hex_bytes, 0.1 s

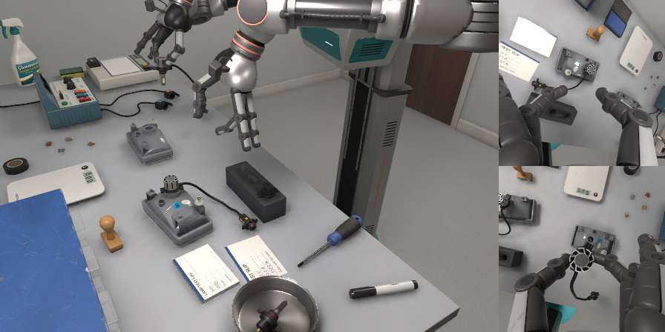R -236 347 1065, -35 88 -33, -74 -5 67, 25, tips 0 -23 144, 23 82 144, 0 20 145, -23 78 145. L -79 356 717, -46 88 -7, -76 -35 55, 40, tips 0 29 145, 23 -103 129, 0 -28 146, -23 -101 131. Camera 630, 0 55 84, 100 0 0

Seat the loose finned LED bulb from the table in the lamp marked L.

7AC8638BF8067C784FEA98008008008008008008008008008008008007FF7F8802800800800AF6800800800800800800800800800800800800
